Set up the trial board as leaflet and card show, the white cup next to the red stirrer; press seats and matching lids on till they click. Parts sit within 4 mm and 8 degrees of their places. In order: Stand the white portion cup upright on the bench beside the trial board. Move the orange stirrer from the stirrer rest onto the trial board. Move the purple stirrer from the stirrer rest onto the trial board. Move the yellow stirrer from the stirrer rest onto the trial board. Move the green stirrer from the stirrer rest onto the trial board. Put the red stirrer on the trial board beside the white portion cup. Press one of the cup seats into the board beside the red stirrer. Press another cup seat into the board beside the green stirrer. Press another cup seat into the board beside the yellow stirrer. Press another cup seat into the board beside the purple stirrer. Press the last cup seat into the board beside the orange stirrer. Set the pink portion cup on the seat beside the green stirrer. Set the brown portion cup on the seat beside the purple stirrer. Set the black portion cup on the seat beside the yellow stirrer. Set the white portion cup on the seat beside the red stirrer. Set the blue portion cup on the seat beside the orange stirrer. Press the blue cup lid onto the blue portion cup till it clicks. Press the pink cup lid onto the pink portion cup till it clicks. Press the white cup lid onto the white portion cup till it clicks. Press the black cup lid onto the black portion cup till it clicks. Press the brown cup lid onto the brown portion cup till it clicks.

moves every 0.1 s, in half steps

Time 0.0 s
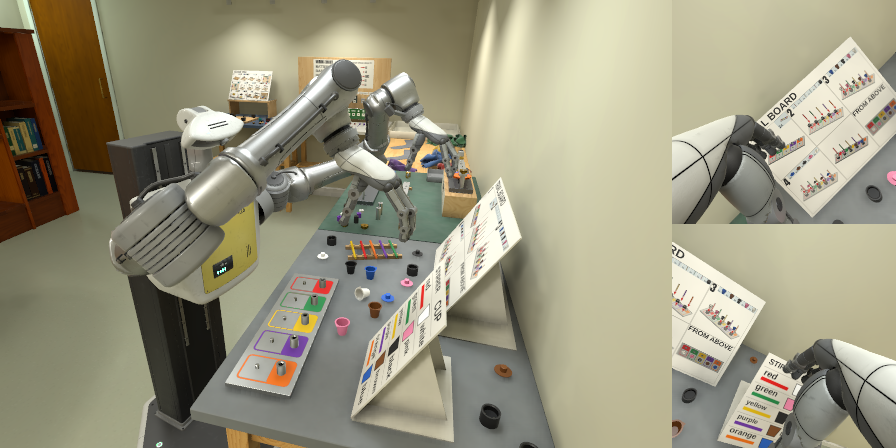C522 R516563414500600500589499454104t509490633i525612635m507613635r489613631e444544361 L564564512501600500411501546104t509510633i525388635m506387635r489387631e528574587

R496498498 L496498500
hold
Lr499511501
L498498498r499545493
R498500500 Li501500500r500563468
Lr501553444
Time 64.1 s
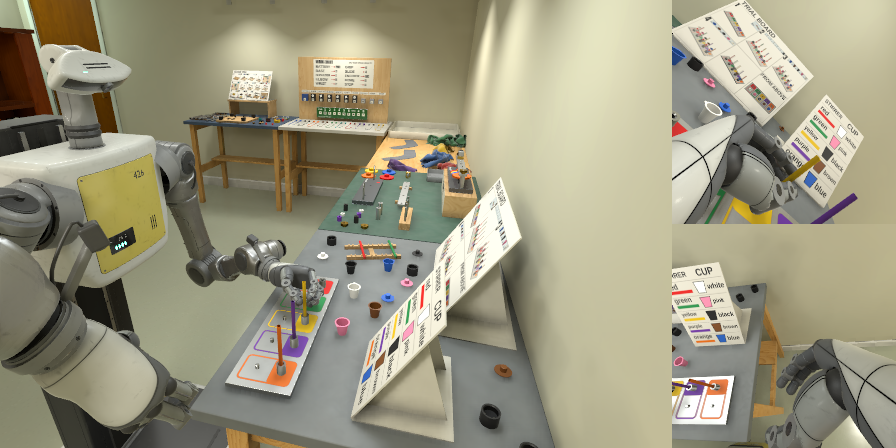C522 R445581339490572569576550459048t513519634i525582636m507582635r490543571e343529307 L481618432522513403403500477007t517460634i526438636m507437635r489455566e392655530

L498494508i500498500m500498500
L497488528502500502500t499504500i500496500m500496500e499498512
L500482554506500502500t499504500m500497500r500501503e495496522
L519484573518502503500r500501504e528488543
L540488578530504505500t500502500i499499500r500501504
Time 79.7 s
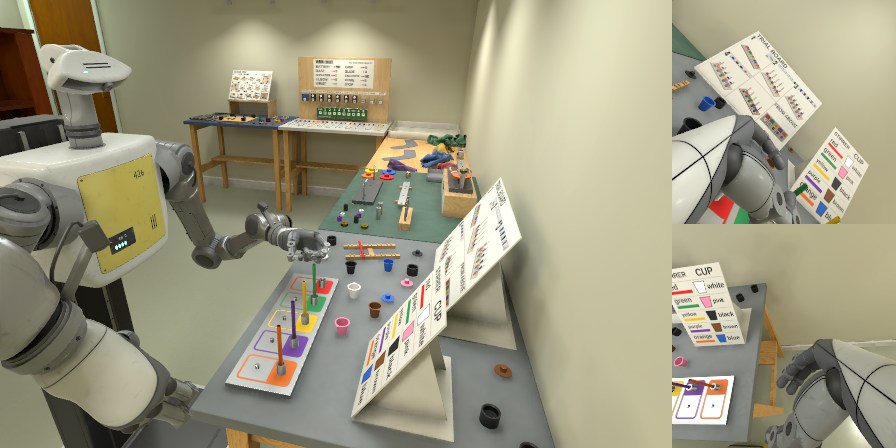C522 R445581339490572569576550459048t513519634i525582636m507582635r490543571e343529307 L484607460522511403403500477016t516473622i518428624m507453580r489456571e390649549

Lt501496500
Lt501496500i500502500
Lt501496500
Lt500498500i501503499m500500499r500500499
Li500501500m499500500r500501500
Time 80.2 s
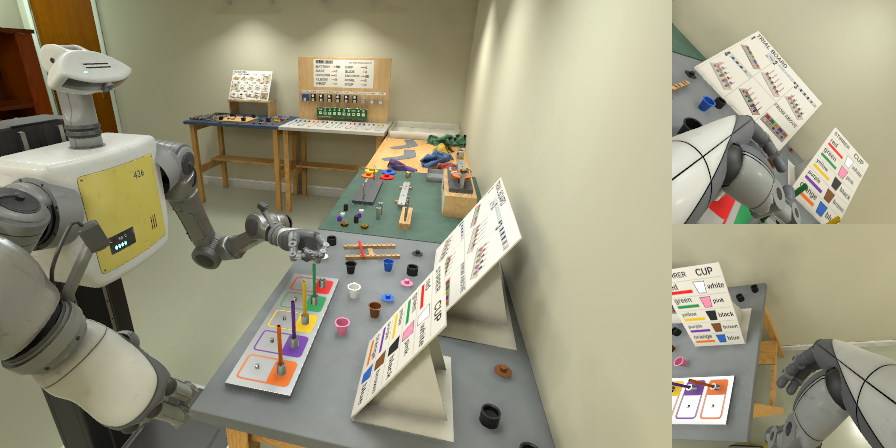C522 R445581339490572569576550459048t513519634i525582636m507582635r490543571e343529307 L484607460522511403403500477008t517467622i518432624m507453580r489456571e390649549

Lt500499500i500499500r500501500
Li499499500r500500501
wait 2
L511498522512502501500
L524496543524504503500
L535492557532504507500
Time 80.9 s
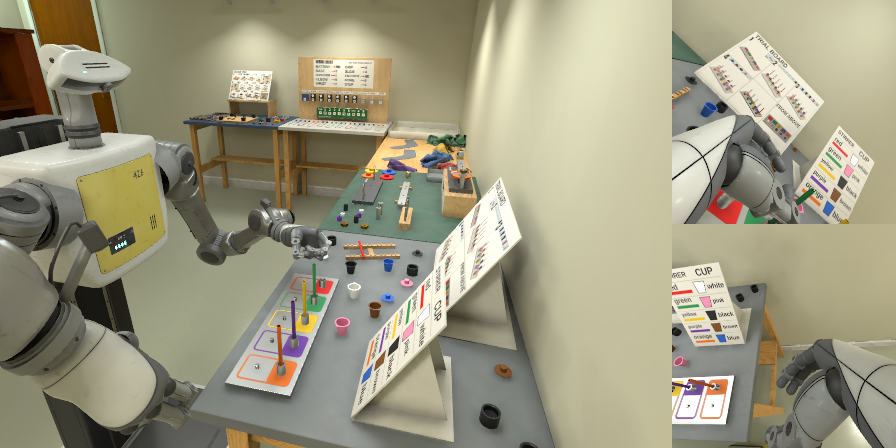C522 R445581339490572569576550459048t513519634i525582636m507582635r490543571e343529307 L486607464521519404402500479008t517467622i518432624m506453580r489457572e395647555

L537490558536504506500
L539490558540504506500
L539490560540504506500e579432565
L539490562538504508500e571428559
L537492562538504508500e565422557
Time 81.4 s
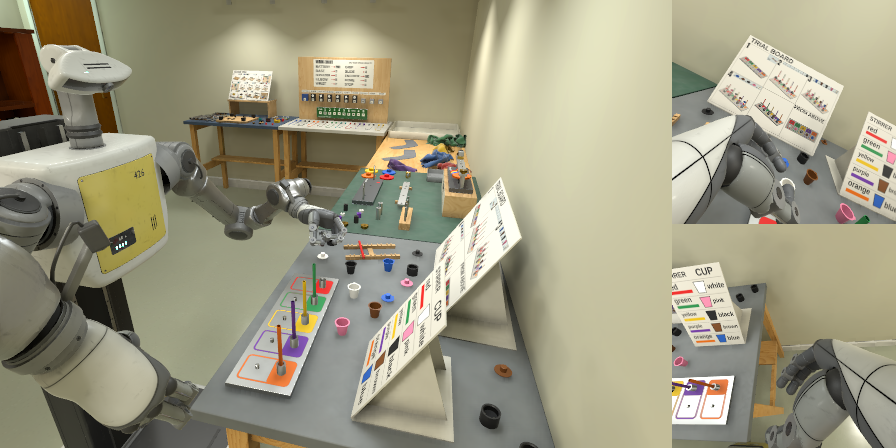C522 R445581339490572569576550459048t513519634i525582636m507582635r490543571e343529307 L496606480515551415402501482008t517466622i518432624m506453580r489457572e414631572

L537492562540504506500e558418553
L535496563540504506500e550420548
L533500563540504504500e542424540
L533506561540504504500e538430534
L534512555540504504500e537438524
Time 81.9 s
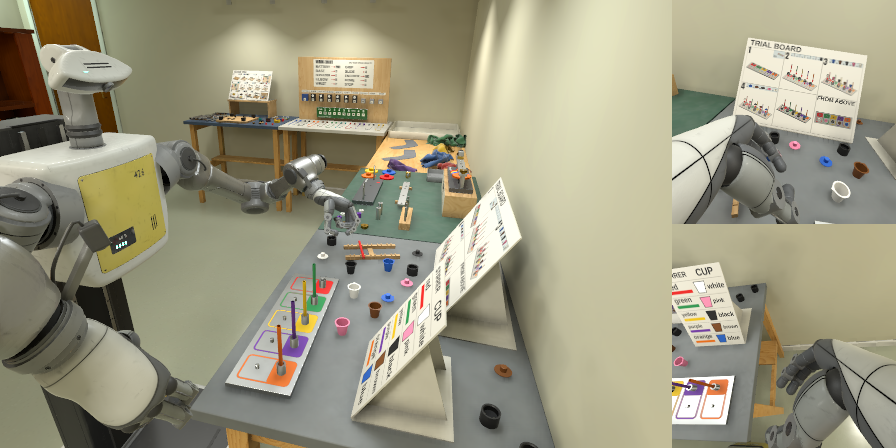C522 R445581339490572568576550459048t513519634i525582636m507582635r490543571e343529307 L505607496509577437401501486008t517466622i518432624m506453580r489457572e426611584

L536520550540504504500e537444516
L536526548540504504500e533450511
L534528547540504504500e532456505
L530532545540504504500
L528540543540504502500
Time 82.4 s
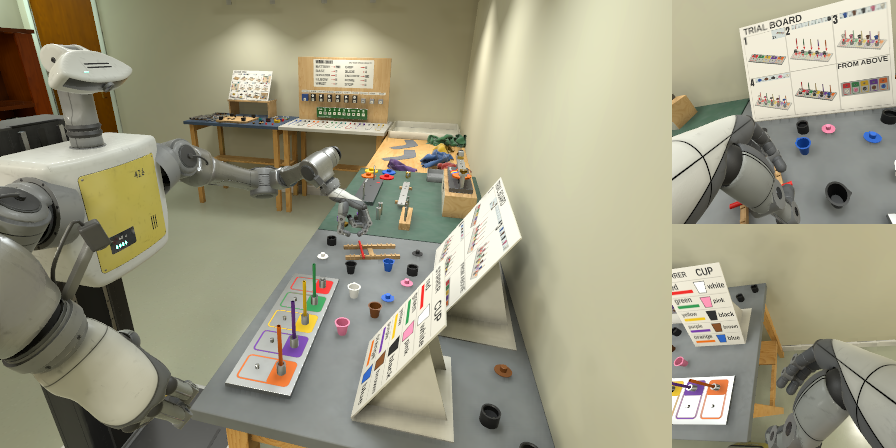C522 R445581339490572568576550459048t513519634i525582636m507582635r490543571e343529307 L514615510504595468400501491008t517466622i518432623m506453580r489457572e434599587

L528544543540504502500
L528544543538504502500
L524540537534504502500
L515534527526504503500
L507518516516502501500
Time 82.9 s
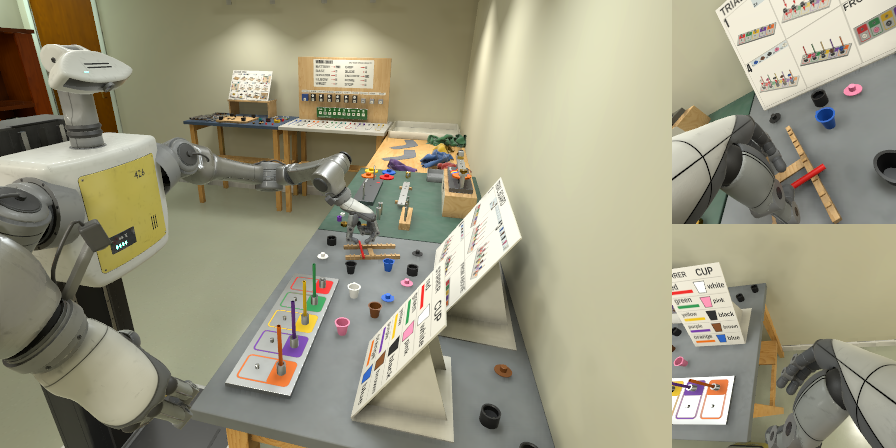C522 R445581339490572568576550459048t513519634i525582636m507582635r490543571e343529307 L520626520500600498400500495008t517466622i518432623m506453580r489457572e439593586

hold
L498498502
hold
L500502500
L500512494500502498500e500516492
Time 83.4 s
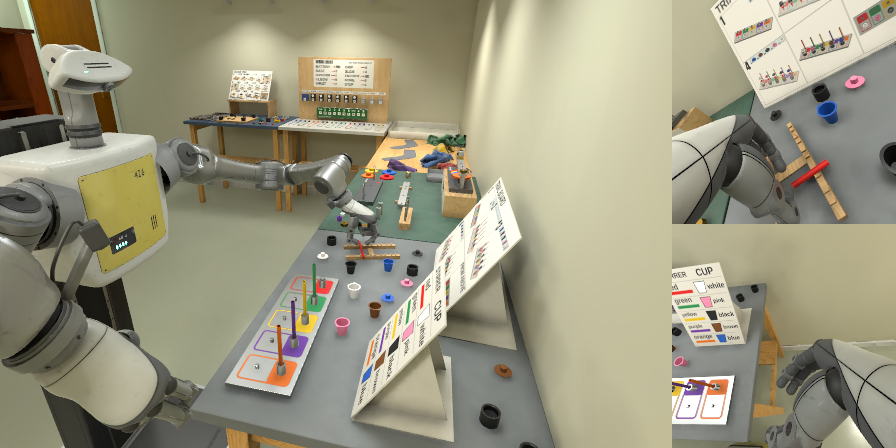C522 R445581339490572568576550459048t513519634i525582636m507582635r490543571e343529307 L521627521500600501400500495008t517466622i518432623m506453580r489457572e439593586

L498526492500504498500e496524492
L498530492
L500526496
L500516498
hold
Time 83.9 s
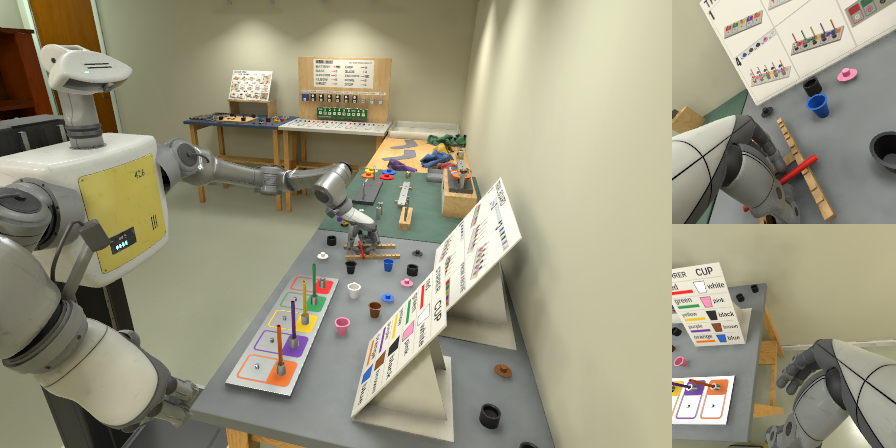C522 R445581339490572568576550459048t513519634i525582636m507582635r490543571e343529307 L521634519501600501400501497008t517466622i518432623m506453580r489457572e438597585

hold
hold
L496498504t500498500i500503500
Lt501496500i501505500
L496500504
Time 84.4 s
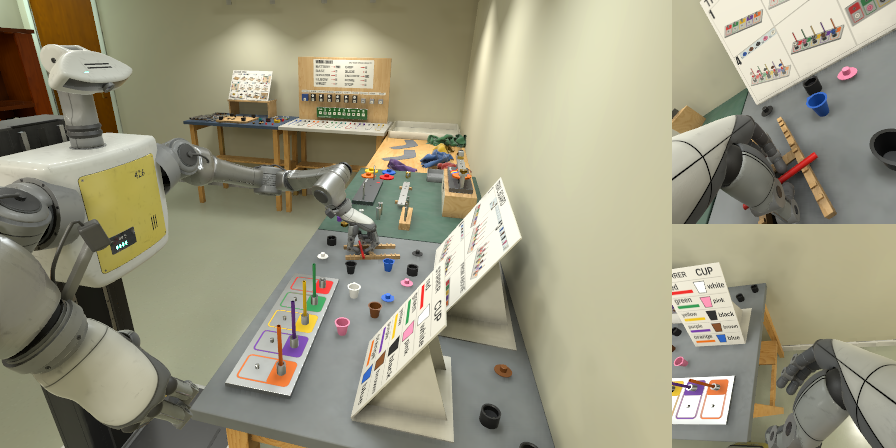C522 R445581339490572568576550459048t513519634i525582636m507582635r490543571e343529307 L521634520501600501400501497004t517464622i519435624m506453580r489457572e438597585

Lt501496500i501505500
Lt500496500i500505500
Lt501496500i500505500
Lt500496501i500505500
Lt500499500i500502499r500500499
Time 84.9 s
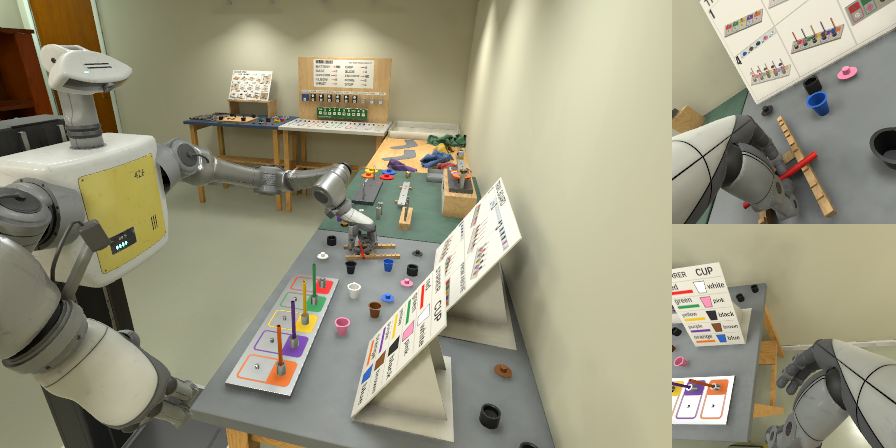C522 R445581339490572568576550459048t513519634i525582636m507582635r490543571e343529307 L521634520501600501400501497000t518460623i519440625m506453580r489457572e438597585

Lt500497498i501504497m500500498r500500497
L498496500t500496498i501505497m501500496
L498490500t501495498i501505498r500500497
L498482502t500495499m500500497r500500497
L498476502498500500500m500500497r500500497
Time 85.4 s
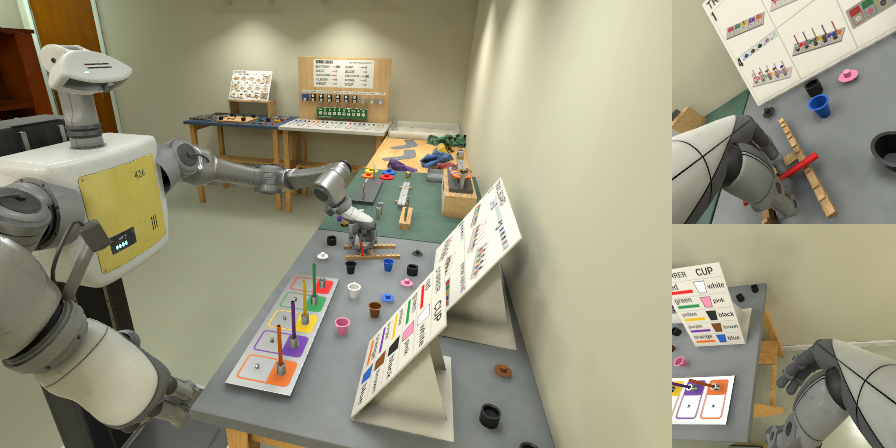C522 R445581339490572568576550459048t513519634i525582636m507582635r490543571e343529307 L520632520501600501400501497000t518460622i520441624m507453576r489457568e438596585

L496470498494500500500m500500497r500500497
L490464490484500499500m500500497r500500497
L483458481474498497500t500495498m500500497r500499497e486508505
L481458477468496497500e480518505
L481460475464496498500t500495498m500499498
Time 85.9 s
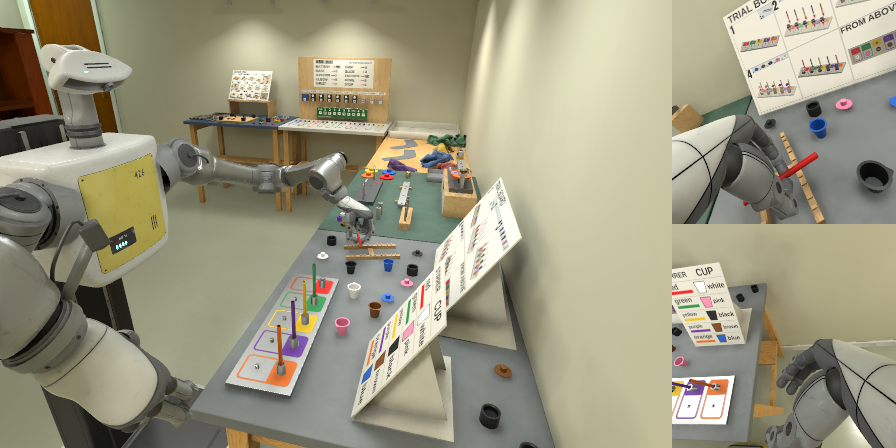C522 R445581339490572569576550459048t513519634i525582636m507582635r490543571e343529307 L518622515503598482400502495000t518459622i520441624m507453571r489456563e435596587

L477458471462496498500r500499499
L471456469460496498500
L473458469462496498500
L475464471462496498500
L479468469462496498500e475546489
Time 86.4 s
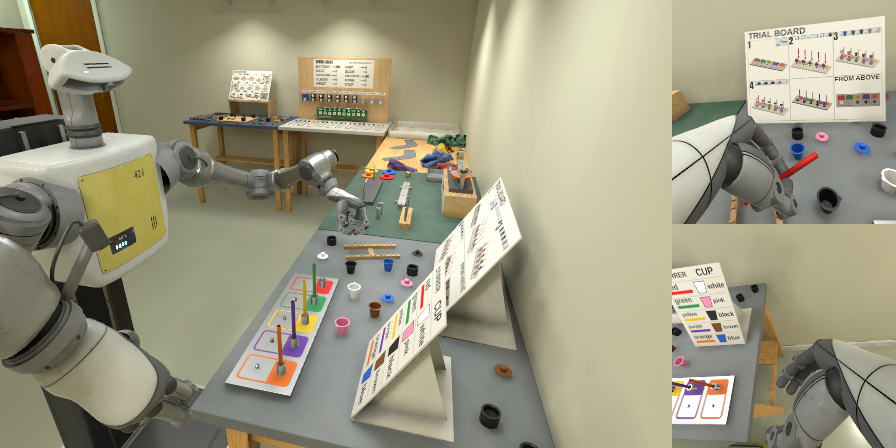C522 R445581339490572569576550459048t513519634i525582636m507582635r490543571e343529307 L512612507506588454400502491000t518459622i520441624m507452570r489455562e429602588

L477472467460496498500e473552483
L476476463460496498500e473556479
L474482461462496496500e469558475
L472490457462496496500
L470496451462496496500
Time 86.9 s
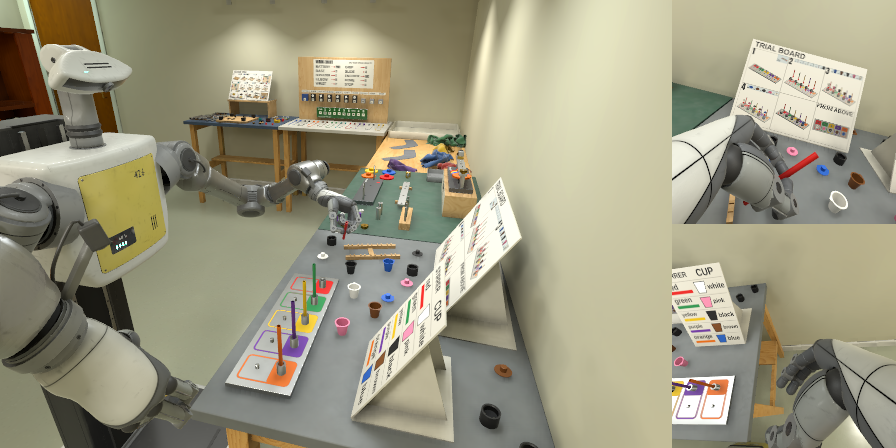C522 R445581339490572568576550459048t513519634i525582636m507582635r490543571e343529307 L506606495511565425401501486000t518459622i520441624m507452570r489455562e421616583

L468504451462496496500
L468510453462496494500
L468512453462496494500
L470512453462494494500
L472512453462494494500e437574429
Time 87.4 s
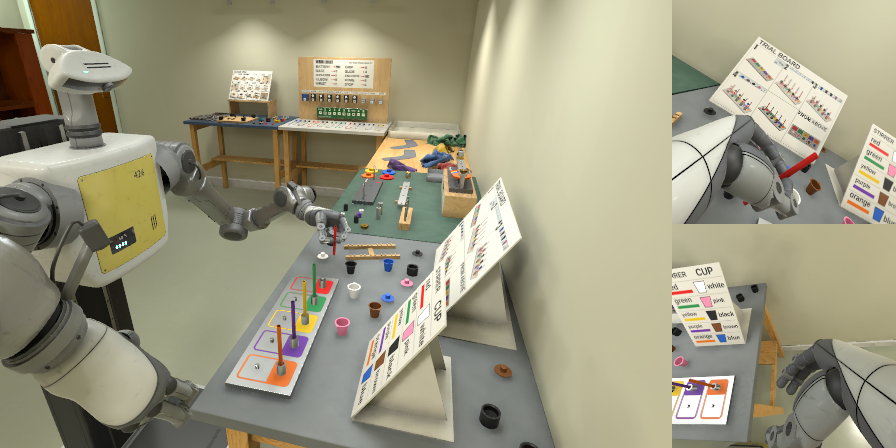C522 R445581339490572568576550459048t513519634i525582636m507582635r490543571e343529307 L498607482517536408402500482000t518459622i520441624m507452570r489455562e408634571

L472516453462496492500
L470518453462496492500
L470516455462496494500
L474512461466496496500
L479506469474496495500
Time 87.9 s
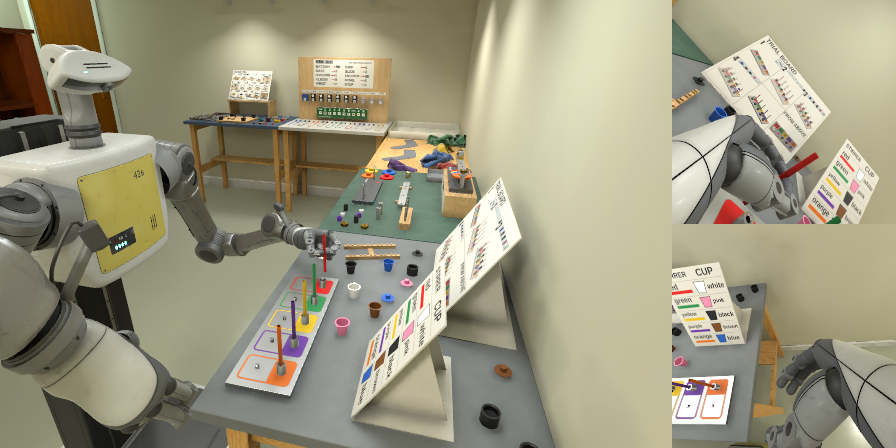C522 R445581339490572568576550459048t513519634i525582636m507582635r490543571e343529307 L493610471521508403402500478000t518459622i520441624m507452570r489455562e391647555

L487502485484498497500
L494500496
hold
hold
L502506494502500504500
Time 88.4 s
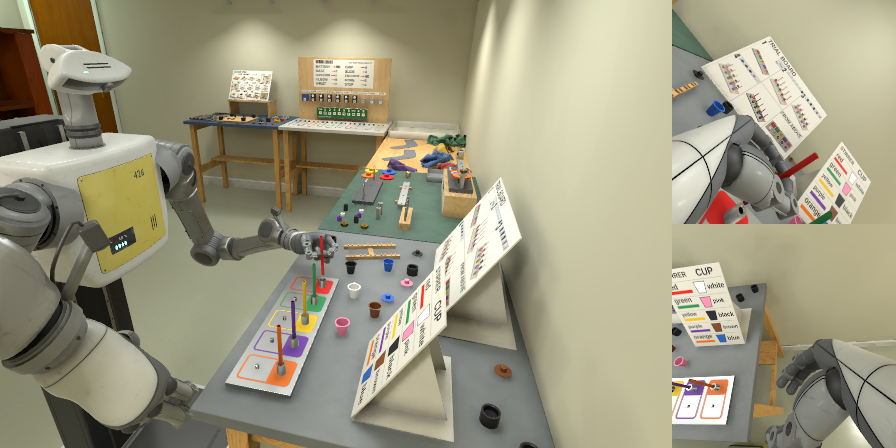C522 R445581339490572569576550459048t513519634i525582636m507582635r490543571e343529307 L491610468522501403403499478000t518459622i520441624m507452570r489455562e388648552

L503514488502500510500
L502512490
hold
hold
hold
L498506504
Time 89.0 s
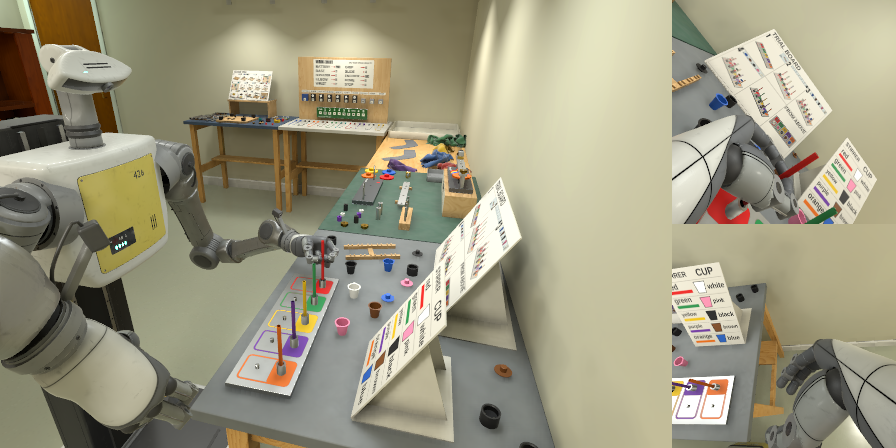C522 R445581339490572569576550459048t513519634i525582636m507582635r490543571e343529307 L492612466522503403403496478000t518459622i520441624m507452570r489455562e389650549

L498512504
L498510504
hold
hold
L498506502
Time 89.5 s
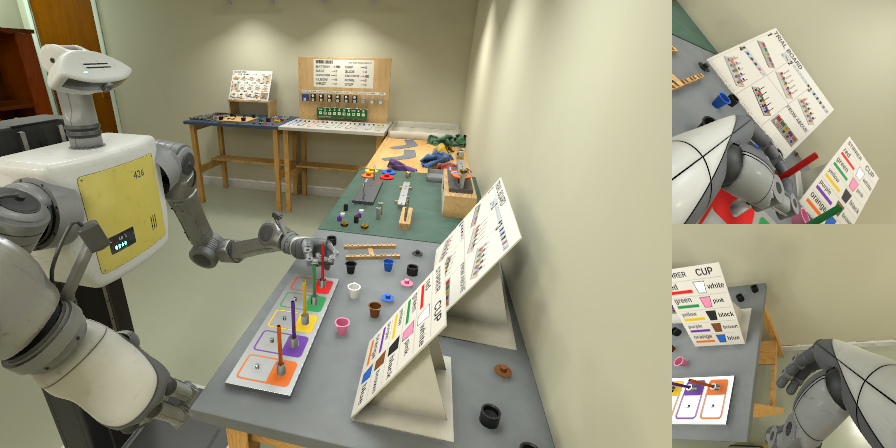C522 R445581339490572569576550459048t513519634i525582636m507582635r490543571e343529307 L491614467522503403403496478000t518459622i520441624m507452570r489455562e388649550

L496512502
L496516502
L498518502
L500514502
hold
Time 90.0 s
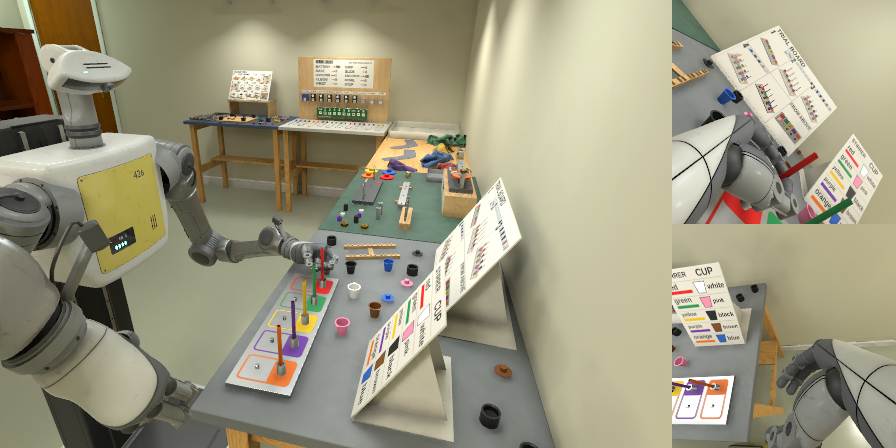C522 R445581339490572569576550459048t513519634i525582636m507582635r490543571e343529307 L491618467522503403403496477000t518459622i520441624m507452570r489455562e387648552

L498502502
L498500502
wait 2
L498500502t500498499i500502499
Lt500499500i500501500
L498500500t500501500i500499500
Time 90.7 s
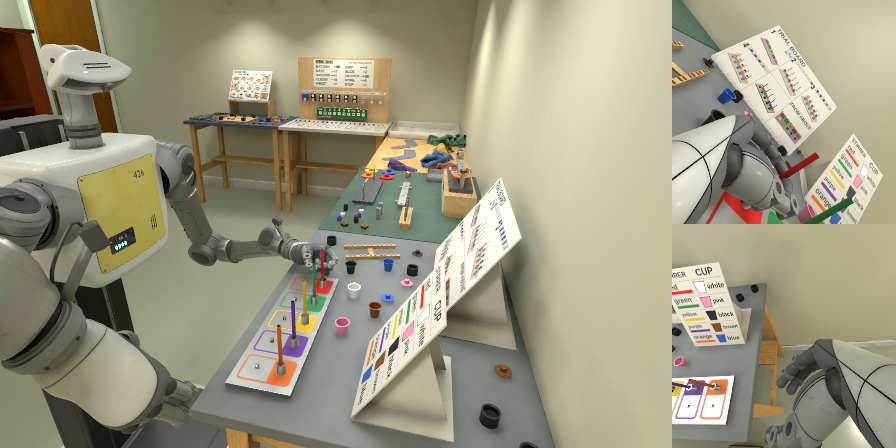C522 R445581339490572569576550459048t513519634i525582636m507582635r490543571e343529307 L491618467522503403403496478000t518460622i519440624m507452570r489455562e387648553

hold
L498498500t500501500i500499500
L496496506t500502500i500499500
L493490522t499505500i499494500m500500501e492496510
L490482536t499507500i499492500m500501505r500501504e489488525
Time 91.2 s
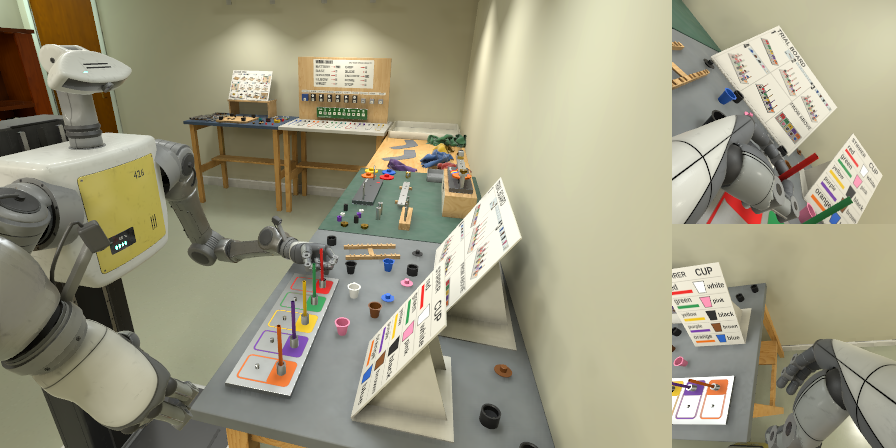C522 R445581339490572569576550459048t513519634i525582636m507582635r490543571e343529307 L491618468522503403403496478002t518462622i519437624m507452570r489455562e386648553

L490460536t499505500m500500506r500501506
L491444530m500500506r500501506
L491454524m500500505r500501505
L491478520
L493494514
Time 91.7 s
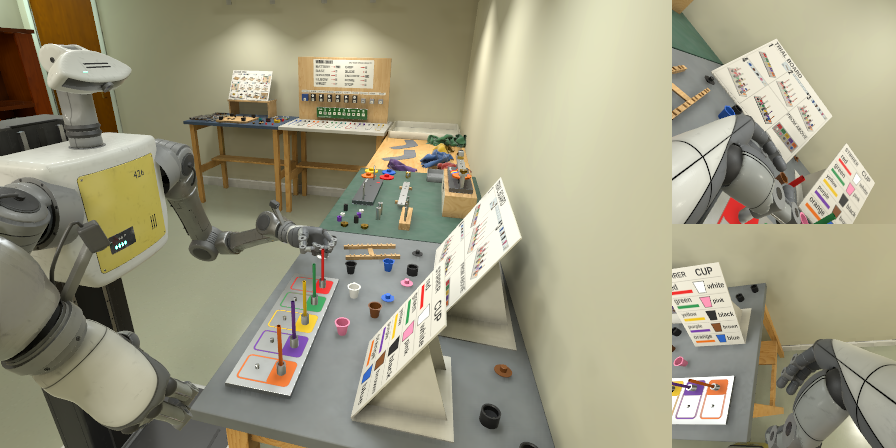C522 R445581339490572569576550459048t513519634i525582636m507582635r490543571e343529307 L488609475522503403403495477009t517467622i518431624m507453579r489457570e385646557

Lm500500501r500500501
hold
hold
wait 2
Lt499503503i499495504m499500505
Lt497514511i499481511m499496523
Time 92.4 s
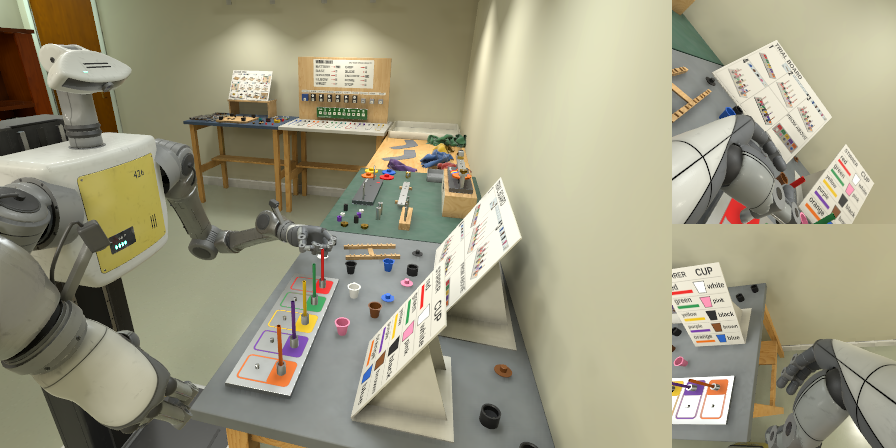C522 R445581339490572569576550459048t513519634i525582636m507582635r490543571e343529307 L488609476522503403403496478010t517468623i518430625m507453581r489457571e385646558

Lt494530512i501468511m498474545
Lt494535507i507468506m499450548
Lt495528500i506478500m499441529
Li506489498m502463508
Lm502481500
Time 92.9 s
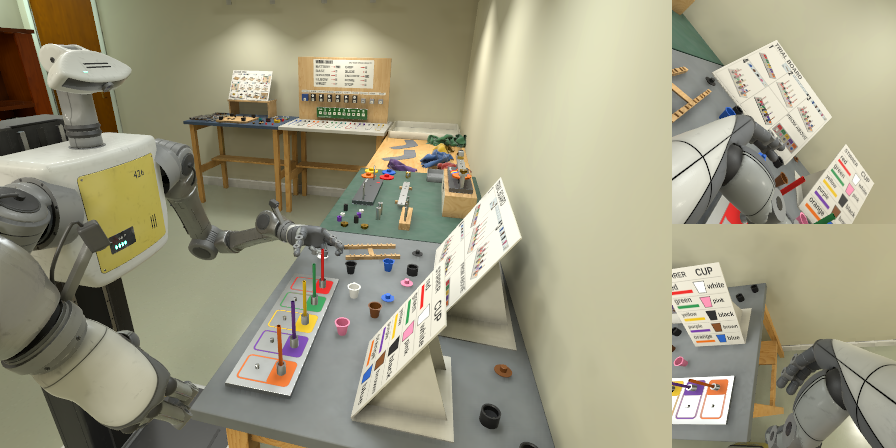C522 R445581339490572569576550459048t513519634i525582636m507582635r490543571e343529307 L488609476522503403403496478100t509508633i524389635m505394635r489457571e385646558

hold
Lt500501500
Lt501495501i501500500m500504500
Lt501491501i500504500m500508500
Lt502489501i500507500m500511500
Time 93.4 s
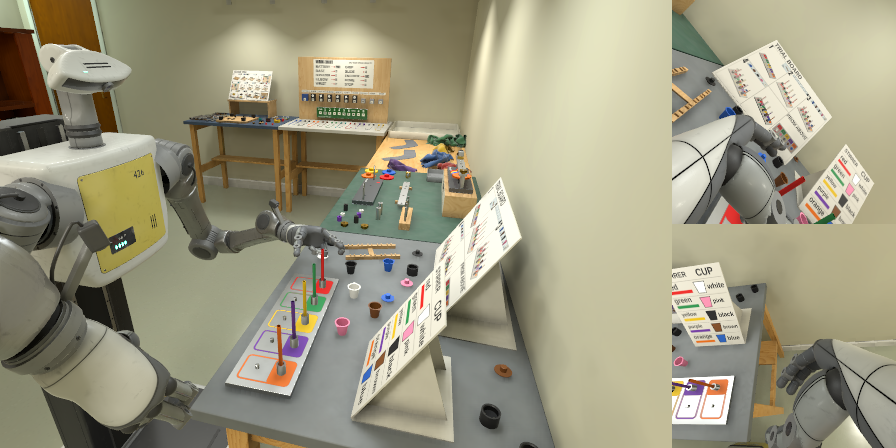C522 R445581339490572569576550459048t513519634i525582636m507582635r490543571e343529307 L488609476522503403403496478096t510505634i526392636m507392635r489457571e385646558

Lt502489500i500507499m500511500
Lt502490500m500511500
Lt502490500i500505499m500511500
Lt502490500i500507500m500511500
Lt502490500i500510500m500511500
